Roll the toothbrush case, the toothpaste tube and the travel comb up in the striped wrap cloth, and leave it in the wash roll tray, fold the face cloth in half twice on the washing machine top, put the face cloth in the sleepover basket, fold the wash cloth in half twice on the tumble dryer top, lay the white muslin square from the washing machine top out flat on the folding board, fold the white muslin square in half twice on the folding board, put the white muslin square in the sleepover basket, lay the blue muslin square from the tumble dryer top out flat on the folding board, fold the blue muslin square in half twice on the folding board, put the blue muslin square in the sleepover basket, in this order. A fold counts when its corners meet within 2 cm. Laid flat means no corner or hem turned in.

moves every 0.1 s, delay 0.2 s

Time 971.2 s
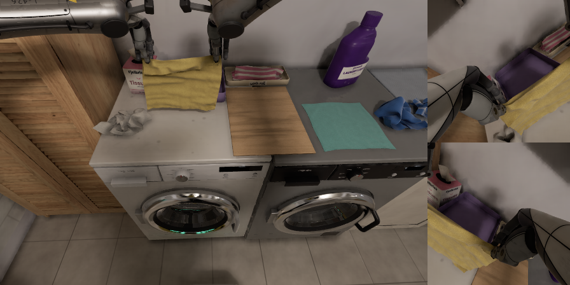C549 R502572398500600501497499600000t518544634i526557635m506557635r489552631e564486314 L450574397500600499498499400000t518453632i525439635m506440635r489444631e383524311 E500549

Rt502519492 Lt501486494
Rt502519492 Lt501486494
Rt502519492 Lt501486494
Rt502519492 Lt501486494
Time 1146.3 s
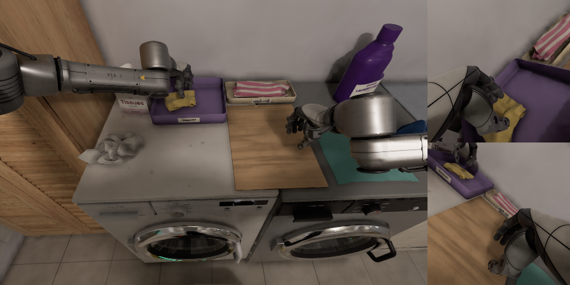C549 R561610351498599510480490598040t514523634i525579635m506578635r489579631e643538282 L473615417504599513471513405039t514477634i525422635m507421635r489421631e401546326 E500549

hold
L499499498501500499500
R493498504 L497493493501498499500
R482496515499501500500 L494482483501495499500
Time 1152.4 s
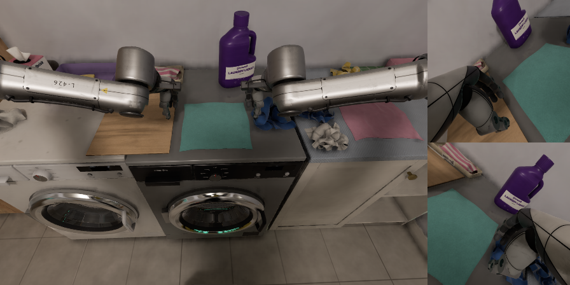C549 R532607380500600501489499599040t514523634i525579635m506578635r489579631e615538315 L465608380501600500490500401039t514477634i525422635m507421635r489421631e383536314 E500549

R494520515501503500500 L516518512501495501500
R494519514501503500500 L516518511501494500500
R494519512501503500500 L516517510501495500500
R495520509 L513519508501496500500
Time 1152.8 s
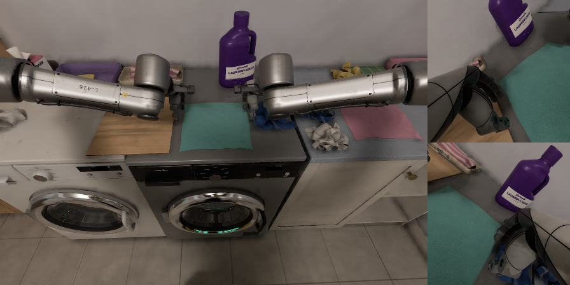C549 R530615385500600500493500600040t514523634i525579635m506578635r489579631e609544319 L471615385500600500496500400039t514477634i525422635m507421635r489421631e391542320 E500549

R498522506500501500500e490515505 L508522506501497500500e517515509
R499523503e493513503 L504524503
R499522500501501500500 L502523500
R500514499 L500515498500500500500
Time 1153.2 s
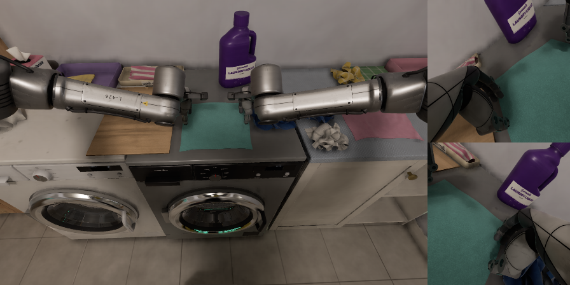C549 R528624390501600500496500600040t514523634i525579635m506578635r489579631e605551321 L476624389500600500503500400039t514477634i525422635m507421635r489421631e399549324 E500549

L500504498
hold
R500499498
hold
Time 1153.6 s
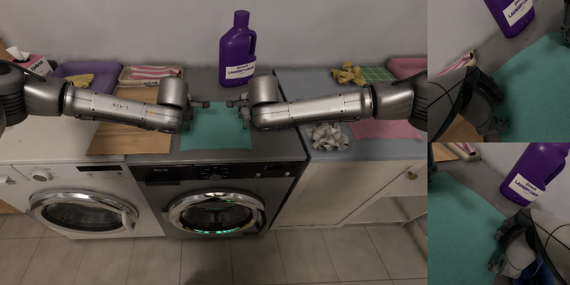C549 R528630390501600501497499600040t514523634i525579635m506578635r489579631e604554322 L477630389500600500503500400039t514477634i525422635m507421635r489421631e400553324 E500549

hold
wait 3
R500500499 L500500500
R500502499 L500502500
R500504499 L500504499
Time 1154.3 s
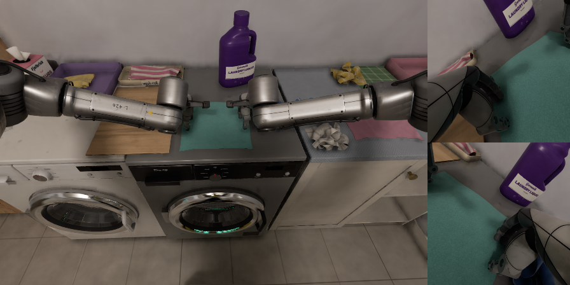C549 R528631390501600501497499600040t514523634i525579635m506578635r489579631e604555322 L477630389500600500503500400039t514477634i525422635m507421635r489421631e400553325 E500549

R500505499 L500504498
R500505499m500501500 L500504499
L500505499
R500504499 Lt500501500
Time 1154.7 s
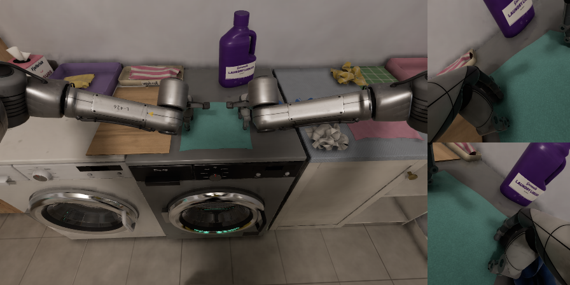C549 R528631391501600501497499600040t514523634i525579635m506578635r489579631e604555322 L477631389500600501503501400039t514476634i525422635m507421635r489421631e400554325 E500549

L500504499
hold
Ri500499500 Lt500501500
Li500499500
Lm500501500
Lt500501500
hold
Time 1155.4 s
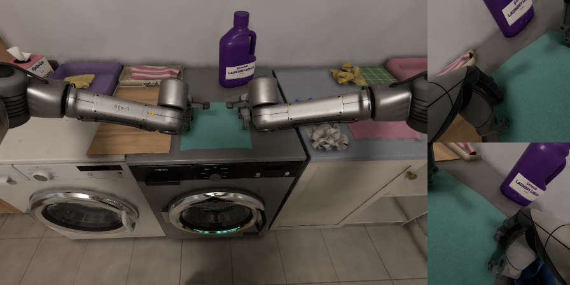C549 R528631391500600501497499600040t514523634i525578635m506579635r489579631e604555322 L477632390500600501503501400039t514477634i525422635m507422635r489421631e400554325 E500549

Rm501501501
Rt500501500r500497500 Lr500502500
R500503499t500507499i500497500m500499500r500494500 Lt500494500i500503500m500502500r500506500
Rt501514498i499493499m499497499 L500503499501500500500t501487498i500507499m500504499
R500503499501500500500t502520496i499489498m499494499 Lt502480496i499511498m500505499
R500503499t501517496i499490498m500494499r500498500 Lt501482496i499510498m500506499r500503500
R500503499t500511497i500492498m500494499r500496500 L499502499501500500500t500488497i499507499m500505500r500504500
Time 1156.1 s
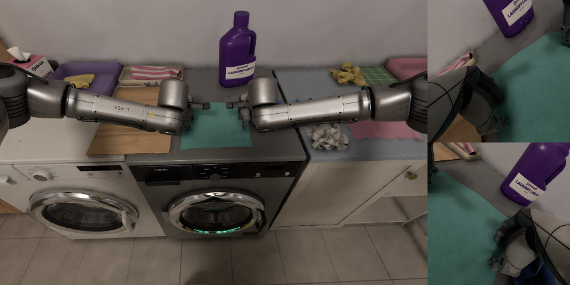C549 R528631391500600501497499600028t516532633i524574635m506577635r489574631e604556322 L477632390500600501502501400029t515471633i525426635m507425634r489426631e400554325 E500549

Rt499506498i500495499m500496499r500495500 L499502498t499493498i500505499m500505500r500505500
R500502498501500500500t499501500i500497500m500497500r500496500 L499503498t499498500r500504500
Rt499501500m500498501r500497500 Lt499499500i500503500m500503500r500504500
R500499499t499500500r500498500 L500499499500500500500t497515505i501493503m500497502r500498500
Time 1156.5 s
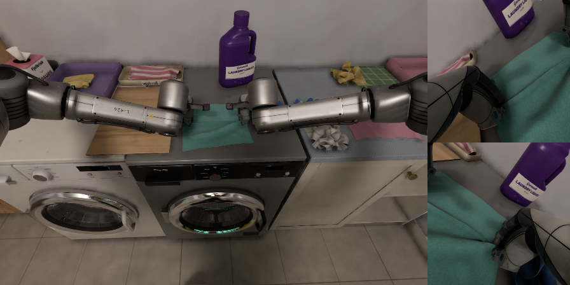C549 R528632391500600502497498600006t518545630i524565633m506569633r489569631e604556322 L477632390500600502502502400005t518454629i524436633m506432633r489431631e400555325 E500549

Rt499502500i500497500m500498500r500497500 Lt498510504i501494502m500497502r500499500
Rt499503500i500496500m500498500 Lt499500501i500498501m500499501r500502500
Rt499503499r500498500 Lt500491497i499505498m500503499
R500500499t499504499i500496499m500498500r500498500 Lt500490497i499506498m500504499r500503500
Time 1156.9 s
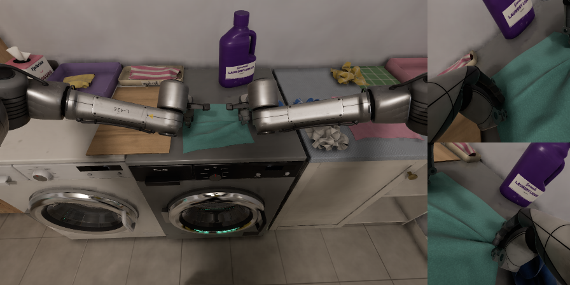C549 R528632391501600503497497600006t518544631i524564634m506567634r489566631e604556322 L477632390501600503502503400014t517462633i525432635m506431635r489431631e400555325 E500549

Rt499504499m500498500r500498500 Lt500494498i500504499r500502500
Rt499501500i500497499m500499500 Lt498511504i501494503m500497502r500501500
Rt500508498i499494499m500498500r500498500 Lt498509504i501496503m500500502r500504500
Rt500510496i499493498m500497499 Lt499505503i501499502m500502502r500505500
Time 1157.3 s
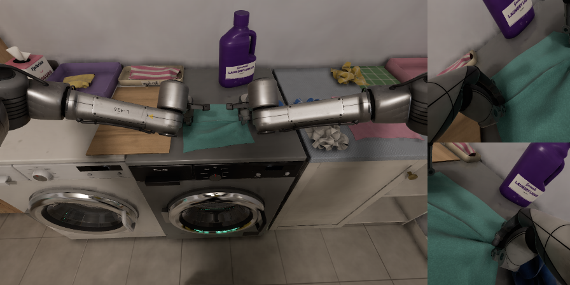C549 R528632391500600503497497600004t518544631i525563634m506564634r489563631e604556322 L477632390500600503502503400001t518453630i524437633m506435633r489435632e400555324 E500549

Rt500511496 Lt500500501i501504500m500504500r500506500
Rt500511496i499492497m500497499r500498500 Lt500499501i500505500m500505500r500506500
Rt500510496 Lt500498501i500505500m500505500r500506500
Rt500510496m500499500 Lt500498501i500505500m500505500r500506500
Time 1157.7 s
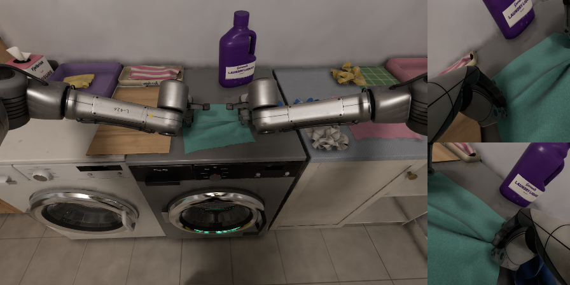C549 R528632391500600503497497600001t518545631i525563634m506562633r489562631e604556322 L477631390500600503502503400006t517459634i525437635m507437635r489441632e400555325 E500549

Rt500510496i498491497 Lt501496500i500505500m500505500r500505500
Rt500510496 Lt501495500i500505500m500505500
Rt500510496m500499500 Lt501495500i500505500m500505500
Rt500510496 Lt501495500i500506499m500506500
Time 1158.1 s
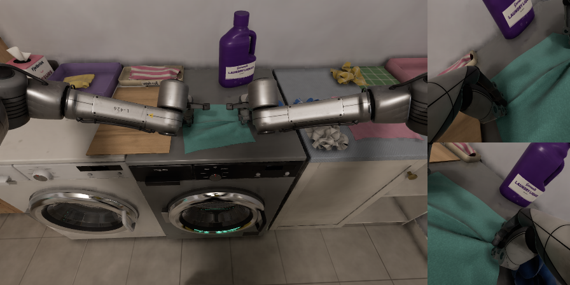C549 R528632391500600503497497600000t518546631i525563634m506561633r489560631e604556322 L477631390501600502502502400000t517456635i525443636m507443636r489448632e400555325 E500549

Rt500510496i499490497 Lt501492497i499506498m500503498
Rt500510497 Lt502484494i497510496m499505497
Rt500510497 L499502499t502486495i498506498m499503498r500499500
Rt500509497i499492497m500498500r499499500 L499499498t501492497i499501499m500501499r500497500
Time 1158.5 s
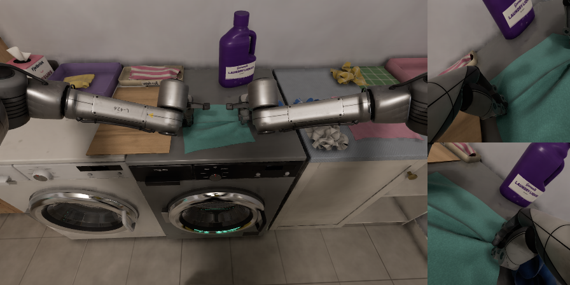C549 R528632391500600503497497600000t518546631i524563635m506560633r489560631e604556322 L477631390500600503502503400000t517455635i525447635m507446636r489449632e400554325 E500549

Rt500510496i499491497r499498500 L499497498t500499499i500495501m500497500r500494500
Rt500510496 L500495498t500503499i500496500m500495500
Rt500510496m500497499 L500494497499500500500t500501500i500495501m500496501r500496500
Rt500510496 L500494496t500501500i500496500
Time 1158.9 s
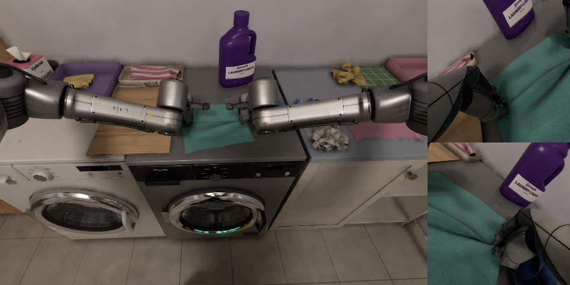C549 R528632391500600503497497600000t518547631i525561634m506561634r488559631e604556322 L477631389500600502502502400000t517456635i525446636m506446635r489445632e400554324 E500549

Rt500510496 L500496495i500496500m500498501r500497500
Rt500510496 L501497495t500501499i501494500m500498500
Rt500511496 L500497495i501495500
Rt500511496i499491497 L500497495t500502500i501495500m500498500r500499500
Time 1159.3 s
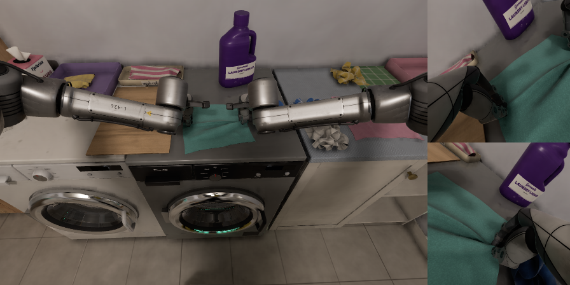C549 R528632391500600503497497600000t518547631i525561635m506560634r488558631e604556322 L477629388500600502502501400000t517458635i524446636m506442636r489441632e399553324 E500549

Rt500511496 L500497494t500501500i500497500r500499500
Rt500511496i498490497m500497499r500499500 L500497495t500502500i500498500r500498500
Rt500511496 L500499495t500503500i500497500m500497500r500496500
Rt500511496m500496499 L500502496t499506500i500494500m500494500r500493500
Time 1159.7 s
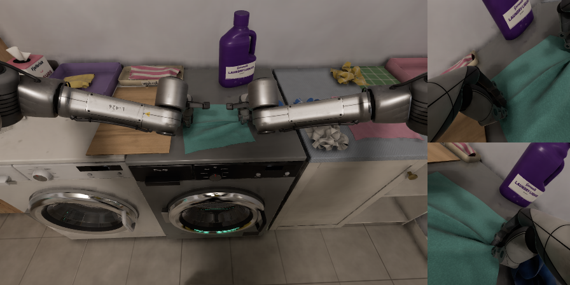C549 R528632391500600503497497600000t518547632i525561635m506560634r488558631e604556322 L477628386500600502502502400004t517460634i525440636m506440636r489439632e398552324 E500549

Rt501512495i499490496 L500503497t499508500i500491500m500491500r500491500
Rt501512495i499489496r500499500 Lt498510500i500489500m500489500r500491500
Rt501512495 Lt498511500i500489500m500489500r500490500
Rt501512495 Lt498511500i500489500m500489500r500489500
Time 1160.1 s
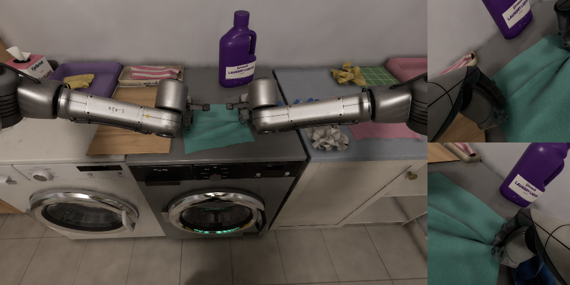C549 R528631391500600503497497600000t518547632i525561635m507560634r488557631e604556322 L477629385500600501502501400019t516467634i525432636m506432636r489431632e398553324 E500549

Rt501512495
Rt501512495
Rt501513495
Rt501513495
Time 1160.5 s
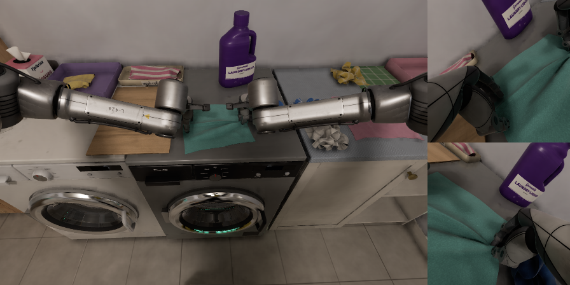C549 R528631391500600503497497600000t518547632i525560635m507560634r488556631e604556322 L477629385500600501502501400043t514478634i525420636m506420636r489419632e398553324 E500549

Rt501513495m500496498 L500501499499499501500
Rt501513495 L500503498499498501500
Rt501513495 L501504498500498500500
Rt501513495 L501504498500498500500
Rt501513495 L501503499
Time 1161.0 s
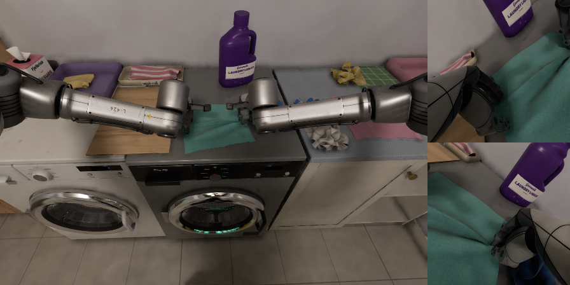C549 R528631391500600503497497600000t518547632i525561635m507560634r488556631e604556322 L477630385500600501504501400044t514479634i525419636m506419636r489418632e399553324 E500549

Rt501513495r500499500 L501501499
Rt501513495
Rt501513495
Rt501513495
Rt501513495 L500500499
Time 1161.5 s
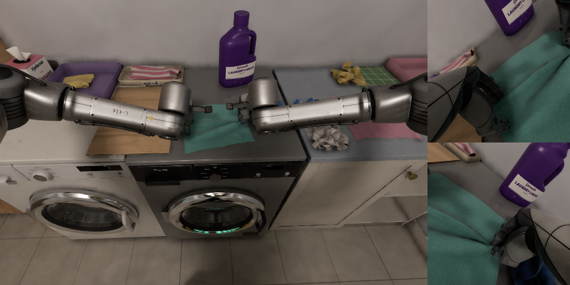C549 R528631391500600503497497600000t518548632i525561635m507560634r488555631e604556322 L477631384500600500506500400044t514479634i525419636m506419636r489418632e400555324 E500549

Rt501513495 L500503499
Rt501513495 L500505499
Rt501513495 L500506499
Rt501513495
Rt501513495 L500505499
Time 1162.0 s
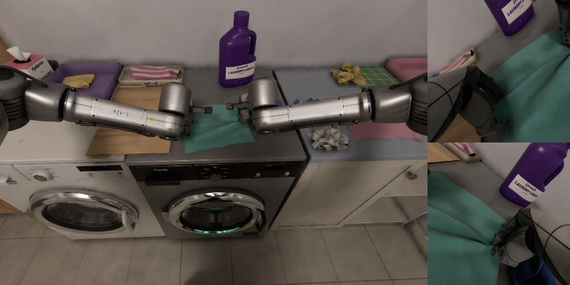C549 R528631391500600503497497600000t518548632i525561635m507560634r488555631e604556322 L477631385500600501506501400044t514479634i525419636m506419635r489418632e400555325 E500549

Rt501513495i497488496 L500504499
Rt501513494m499495498
Rt501513494 Lt500499500m501500500
Rt501513494
Rt501514494 L500503499
Rt501514494
Rt501514494
Rt501514494
Rt501514494 Lm499499500
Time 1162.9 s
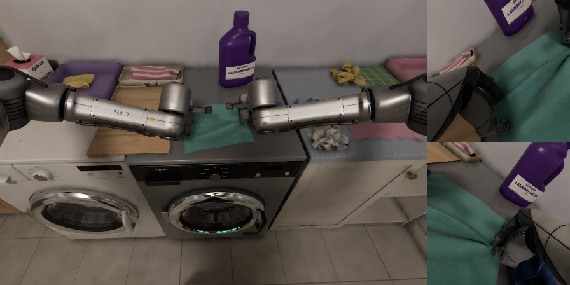C549 R528631391500600503497497600000t518547632i524560636m506559634r488555631e604556322 L477631385500600501506501400044t514480634i525419636m507420635r489418632e400555325 E500549

Rt501514494 Lt500497500i500502500m499501500r500504500
Rt501514494 Lt501493499i500504499m500502500r500507500
Rt501514494 L500504499t501487498i500507499m500504499
Rt501514494 L499504499501500500500t502480496i499510498m500505499
Rt501514494 L499503499t501482496i499509498m500505499r500502500
Rt501514494 Lt500489498i499507499m500505500r500503500
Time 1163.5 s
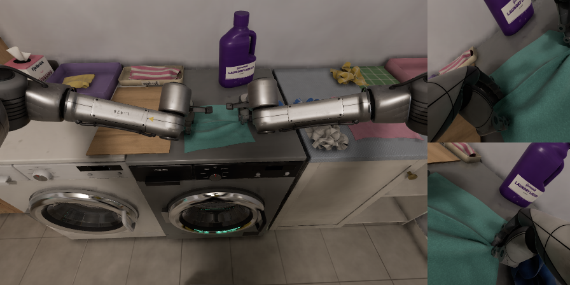C549 R528631391500600503497497600000t518547632i524560636m506559634r488555631e604556322 L477632385500600501505501400032t515472633i525425635m506422635r489425632e400555325 E500549

Rt501514494 L500502499t499496499i500504500m500504500r500504500
Rt501514494 L500503499501500500500t498501501r500505500
Rt501514494 Lt498504502i501500501m500501501r500504500
Rt501514494 Lt498506502i501498501r500504500
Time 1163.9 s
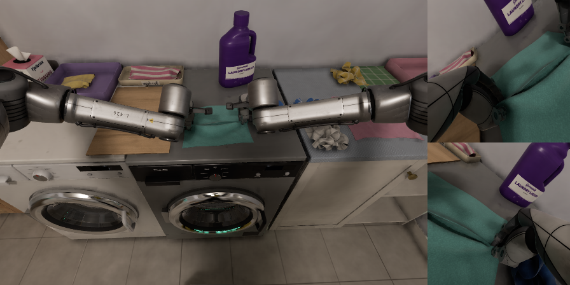C549 R528631391500600503497497600000t518547632i524560636m506559634r488555631e604556322 L477632385500600502505502400011t517458630i524433633m506429634r489429632e400556324 E500549

Rt501514494 Lt498506502
Rt501514494 Li500498501m500500501r500502500
Rt501514494 Lt498506502i500498501
Rt501514494
Rt501514494 Lt499506502r500501500
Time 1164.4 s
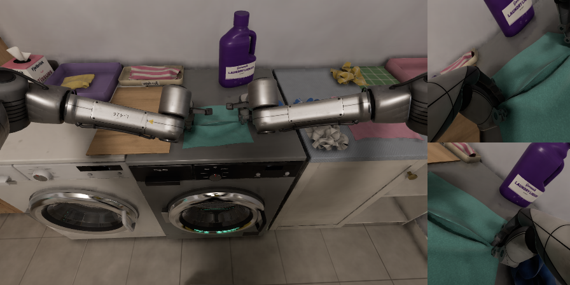C549 R528631391500600503497497600000t518547632i524560636m506559634r488555631e604556322 L477632385500600503505503400015t517462632i524432634m506430635r489434632e400556325 E500549

Rt501514494
Rt501514494
Rt501514494 Lr500499500
Rt501514494 L499504498501499500500t499505502i500499501m500501501r500497500
Rt501514494 Lt499503501m500499500r500499500
Rt501514494 L499505499501500500500t500497499i500503499m500502499r500501500
Rt501514494 L499505499501500500500t500489497i499508498m500504499r500503500
Rt501514494 L499504499502500501500t501485495i499510497m500505499
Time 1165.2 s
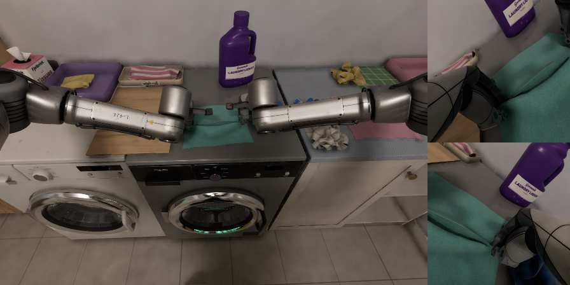C549 R528631391500600503497497600000t518547632i524560636m506559634r488555631e604556322 L477632385500600504506504400015t517462633i525431635m506430635r489433632e399557324 E500549

Rt501514494 Lt500488496i499507498
Rt501514494 L499503499500500500500t500493498i500505499m500503500r500502500
Rt501514494 Lt499495498i500503499
Rt501514494 Lt499496499m500501500
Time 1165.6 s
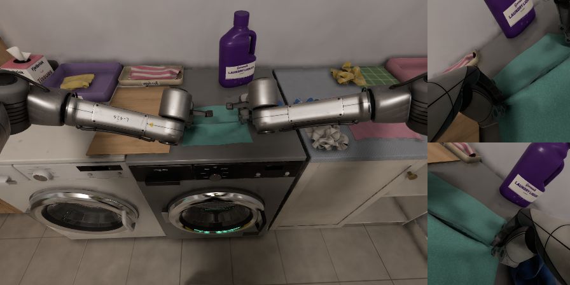C549 R528631391500600503497497600000t518547632i524560636m506559634r488555631e604556322 L477632385499600506506506400001t518453630i524438633m506435634r489435632e399557324 E500549

Rt501514494 Lt499498500i500502500r500502500
Rt501514494 Lt499501501i500501501m500499501
Rt501514494 Lt499495498i499504499m500501500
Rt501514494 Lt500490496i499506498m500503499r500501500
Rt501514494 Lt500490496i499507498
Rt501514494 Lt500490496m500503499
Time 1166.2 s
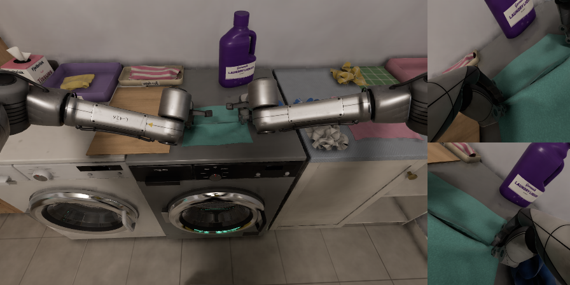C549 R528631391500600503497497600000t518547632i524560636m506559634r488555631e604556322 L477632385500600506506506400000t518453631i524438634m506437634r489439632e399557324 E500549

Rt501514494 Lt500490496
Rt501514494 Lt500489496r500501500
Rt501514494 Lt500489496
Rt501514494 Lt500489496i499507497m500503499
Rt501514494 Lt500489495i499508497
R500495498500501500500t501514494 L499496499498502500500t500489495
R500484496500502500500t501514494 L498485500497504500500t500489495
R500474494499503500500t501514494 L498476500496504500500t500489496
R500470492498502500500t501514494 L498471498496503500500t500489496
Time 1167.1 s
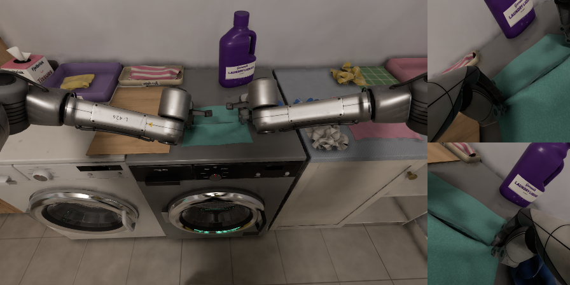C549 R528631391500600503498497600000t518547632i524560636m506559634r488555631e604556322 L477631385500600505505505400000t518453631i524438634m507438634r489440632e399557324 E500549

R499471491497501500500t501514494e500478501 L498470497496502500500t500489496e498475500
R499473491496500500500t501514494 L499472497496501500500t500489496r500501500
R500474491496500499500t501514494 L499473498496500500500t500489495
R500474490495500499500t501514494 L499473497495500500500t500489495m500503499
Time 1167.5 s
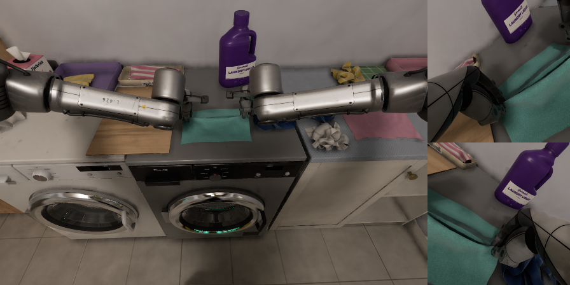C549 R527620388500600501500499600000t518547632i524560636m506559634r488555631e605548321 L476621385500600500500500400000t518453632i524438634m507438634r489440632e397548323 E500549

R500477487495500500500t501514494 L499475491495500501500t500489495i499509497
R500480482494500500500t501514494 L499479484494500501500t500489496
R501483479493500500500t501514494 L499481480493500500500t500489496
R500483479493500500500t501514494 L499482479493500500500t500489496e499481497
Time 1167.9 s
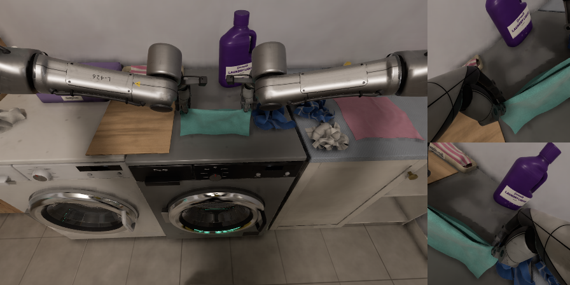C549 R528610383500600494500506600000t518547632i524560636m506559634r488555631e607540320 L476610383500600493500493400000t518453632i524438634m507438634r489441632e396539322 E500549

R500484479493500500500t501514494 L499483479493500500500t500488495m500504499e499483497
R500483479493500499500t501514494 L500485479493500500500t501488495i499510497r500501500
R500489476494500499500t501514494e502487497 L500490477494500500500t501488495
R500495474495500500500t501514494e502491497 L499495475495500501500t501488495
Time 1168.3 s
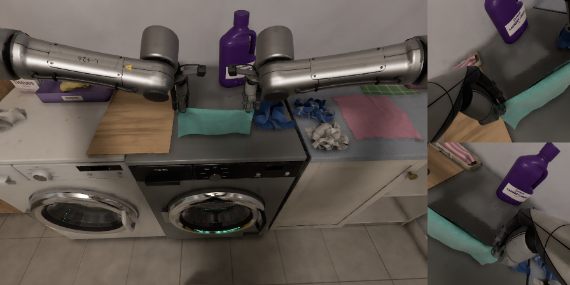C549 R528603375500599485500515599000t518547632i524560636m506559634r488555631e609534319 L476603374500599484500484401000t518453632i524438635m507438634r489441632e394532321 E500549

R501500473495500500500t501514494 L500500473496500501500t501487495
R501502472496500500500t501514494 L501502472496500500500t501487495
R500502473496500500500t501514494 L500502473496500500500t501487495i498510496m499504498r500501500
R500501473496500500500t501514494 L500502473496500500500t501487494
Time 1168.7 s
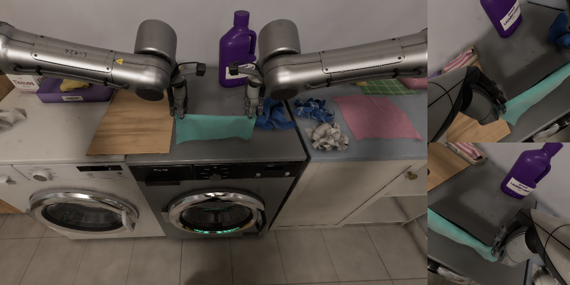C549 R528600364500597478500522597000t518547632i524560636m506559634r488555631e611530317 L476600364500597477500477403000t518453632i525438635m507439634r489442632e392529319 E500549

R500501472496500500500t501514494 L500502473496500500500t501487494
R500501472496499499500t501514494 L500502473496500500500t501487495m500504499
R500504475496499499500t501514494 L500504475496500500500t501487495e499500499
R500509479496500500500t501514494 L500510479496500500500t501487495e499502500
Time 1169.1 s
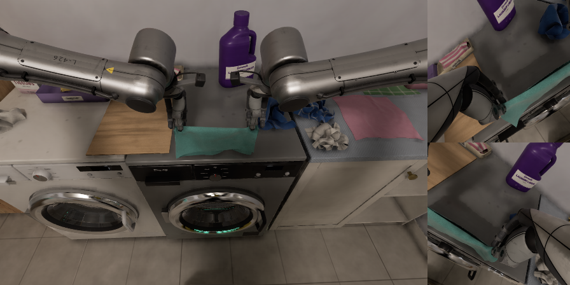C549 R528601353500596473500527596000t518547632i524560636m506559634r488555631e613530315 L476602352500596472500472404000t518453632i524438635m506439634r489443632e390529318 E500549

R500516483t501514494 L500516485497500500500t501487494i499511496
R500522488498500500500t501514494 L500521488498501500500t501487494
R500525490498500500500t501514494e499514503 L500524490498500500500t501487494
R500525490498500500500t501514494 L500525490498500500500t501487494
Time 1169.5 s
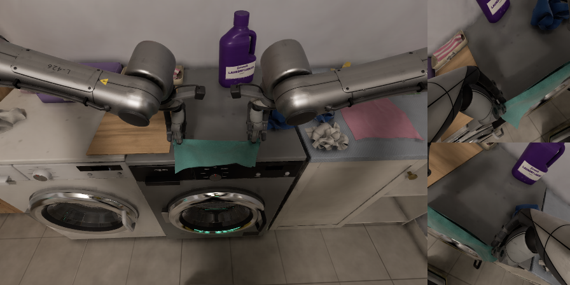C549 R528605344500595468500532595000t518547632i524560636m506559634r488555631e614532315 L476606344500595467500467405000t518453632i525438635m506440634r489443632e389530318 E500549

R499518491t501514494 L500518492t501487494
R499508495t501514494 L500508496t501487495
R500501498500500500500t501514494 Lt501487495
Rt501514494 Lt501487495
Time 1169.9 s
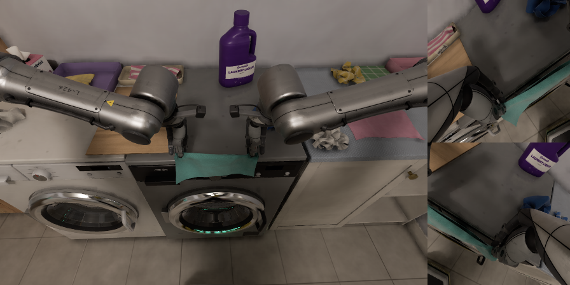C549 R528615340500594466500534594000t518547632i524561636m506559634r488555631e614538316 L476615340500594465500465406000t518453632i525439635m506440634r489443632e389537319 E500549

Rt501514494 Lt501487494
Rt501514494 Lt501487494
Rt501514494 Lt501487494
Rt501514494 Lt501487495
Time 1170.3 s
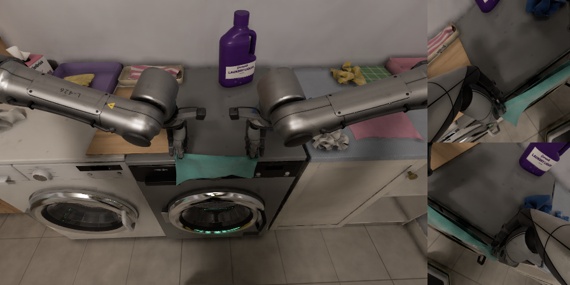C549 R528615340500594466500534594000t518547632i524561636m506559634r488555631e614538316 L476615340500594465500465406000t518453632i525439635m506440635r489443632e390537319 E500549

Rt501514494 Lt501487495
Rt501514494 Lt501486495
Rt501514494 Lt501487494
Rt501514494 Lt501486494m500504498
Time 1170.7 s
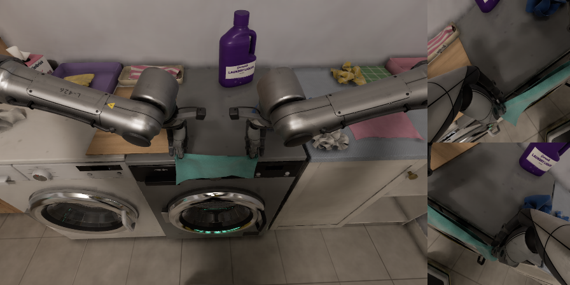C549 R528615340500594466500534594000t518547632i524561636m506559634r488555631e614538316 L476615340500594465500465406000t518453632i525439635m506440635r489443632e389537319 E500549

Rt501514494 Lt501486494
Rt501514494 Lt501486494
Rt501514494 Lt501486494
Rt501514494 Lt501486494
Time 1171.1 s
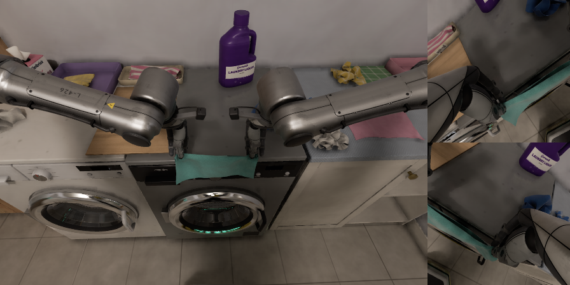C549 R528615340500594466500534594000t518547632i524561636m506559634r488555631e614538316 L476615340500594465500465406000t518453632i525438635m506440634r489443632e389537319 E500549

Rt501514494 Lt501486494
Rt501514494 Lt501486494
Rt501514494 Lt501486494
Rt501514494 Lt501486494
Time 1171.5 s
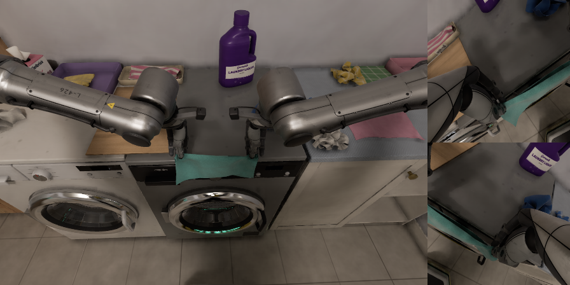C549 R528615340500594466500534594000t518547632i524561636m506559634r488555631e614538316 L476615340500594465500465406000t518453632i525438635m506440634r489443632e389537319 E500549

Rt501514494 Lt501486494
R500500500t501514494 L499500500t501486494
R499503506t501514494 L498503505t501486494
R497507512t501514494 L497507511t501486494
R496510515t501514494 L496509515t501486494
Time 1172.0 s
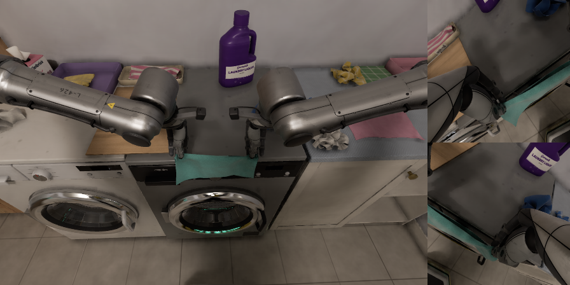C549 R528615340500594466500534594000t518547632i524561636m506559634r488555631e614538316 L476616340500594465500465406000t518453632i525438635m506440634r489443632e389537319 E500549

R496510516t501514494 L496509516t501486494
R497507516500500500500t501514494 L497506517t501486494
R497503516t501514494 L497504517500500500500t501486494
R497501517499500501500t501514494 L497501517499500500500t501486494e505499503
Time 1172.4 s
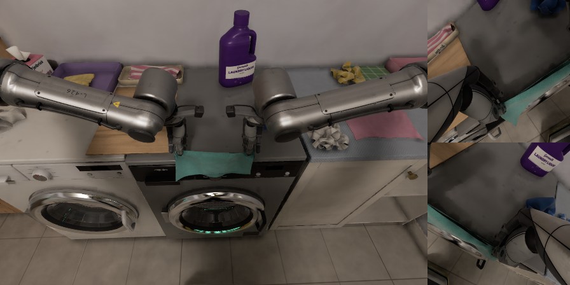C549 R526619346500594465500535594000t518547632i524561636m506559634r488555631e611541318 L474619346500594465500465406000t518453632i525438635m506440634r489443632e389540319 E500549

R497500518t501514494 L497500518t501486494e505498503
R497500519499500500500t501514494 L497500519499500500500t501486494e505499503
R497501519499500500500t501514494 L497501519t501486494e504502503
R498500519499500500500t501514494 L498500519499500500500t501486494e506502504
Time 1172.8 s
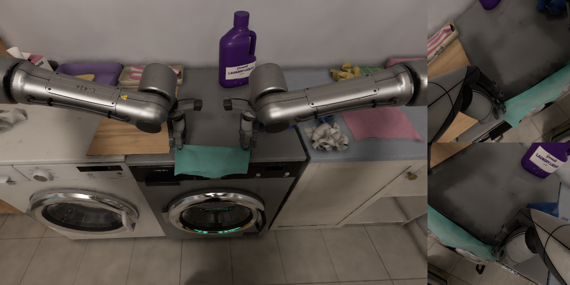C549 R525621354500593464500536593000t518547632i524561636m506559634r488555631e608542320 L473621354500593463500463407000t518453632i525438635m506440634r489443632e391540320 E500549

R500501518t501514494 L500501518t501486494e508502505
R501501518499500500500t501514494 L501502518499500500500t501486494
R501500518t501514494 L501500518t501486494
R500501518t501514494 L500501518499500500500t501486494
